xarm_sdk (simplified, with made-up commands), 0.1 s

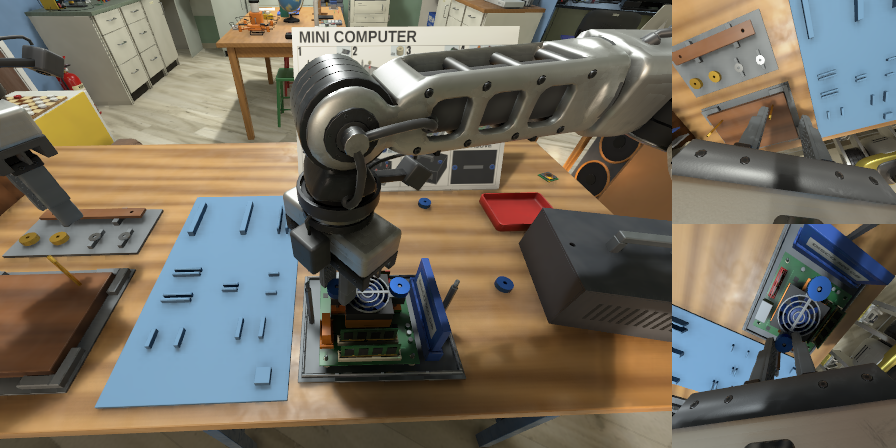R 312 -28 78, 0 0 -100, -80 -61 -1, 23. L 409 300 147, 0 0 -100, -57 -82 0, 44. Base. Head -6 45. Camera 121 -8 369, 71 -7 -70, -10 -100 0
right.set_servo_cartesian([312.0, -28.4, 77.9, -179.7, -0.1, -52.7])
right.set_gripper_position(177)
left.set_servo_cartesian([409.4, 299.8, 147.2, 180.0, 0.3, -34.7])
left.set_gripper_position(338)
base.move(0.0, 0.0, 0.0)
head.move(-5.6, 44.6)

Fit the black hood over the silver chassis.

right.set_servo_cartesian([311.5, -28.8, 77.9, -179.8, 0.0, -53.5])
right.set_gripper_position(0)
left.set_servo_cartesian([409.3, 299.6, 147.6, 180.0, 0.3, -34.7])
